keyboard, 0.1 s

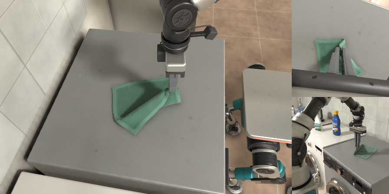R 49 584 443, 0 100 0, -4 0 -100, 8. Camera 1516, -5 82 57, 100 6 0

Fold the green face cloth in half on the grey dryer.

> d2 f5 w13 q2 x1
